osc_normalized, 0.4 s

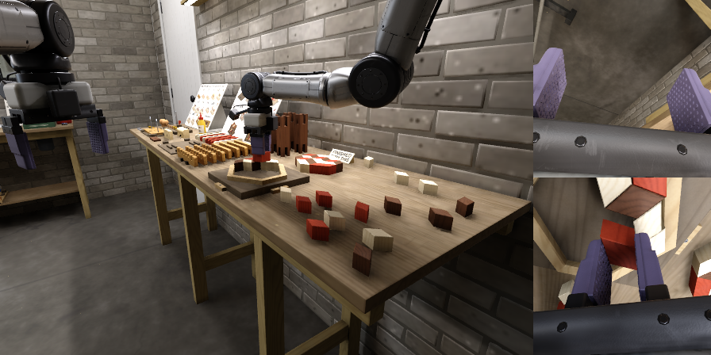R 488 -375 89, 0 0 -100, 12 -99 0, 24. L 517 106 178, 0 0 -100, 0 -100 0, 94. Base. Camera 0 294 274, 55 -78 -31, -82 -57 -3

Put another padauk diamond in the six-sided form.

[0.023, -0.011, -0.089, 0.000, 0.000, 0.000, 1.00, 0.000, 0.000, 0.000, 0.000, 0.000, 0.000, -1.00, 0.000, 0.000, 0.000]
